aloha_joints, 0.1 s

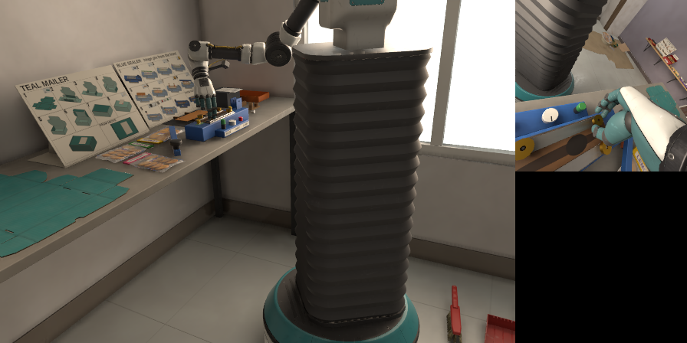R joints 22 29 72 64 -105 -100, 410 -355 867, 0 0 -100, -14 99 1, 22, tips 15 28 124, 24 66 125, 6 65 125, -9 40 60, -22 40 55. Torso joints 459. Base. Camera 397 1229 1277, -9 -92 -38, -99 12 -5
[0.382, 0.513, 1.257, 1.116, -1.834, -1.745, 0.23, 0.015, 0.028, 0.124, 0.024, 0.066, 0.125, 0.006, 0.065, 0.125, -0.009, 0.040, 0.060, -0.022, 0.040, 0.055, 0.459, 0.000, 0.000, 0.000]

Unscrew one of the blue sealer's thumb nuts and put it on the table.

[0.366, 0.522, 1.278, 1.128, -1.809, -1.704, 0.24, 0.015, 0.026, 0.124, 0.024, 0.068, 0.125, 0.006, 0.068, 0.126, -0.009, 0.040, 0.063, -0.022, 0.040, 0.057, 0.459, 0.000, 0.000, 0.000]
